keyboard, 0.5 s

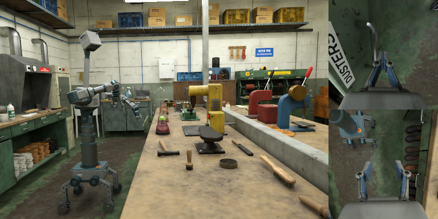R -390 225 1912, 0 93 38, 100 1 -1, 60. L -281 515 2671, 32 95 0, -95 32 1, 0. Base. Camera 1242, 0 12 99, 100 3 0

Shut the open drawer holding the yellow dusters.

L> d90 f3 s2 l9
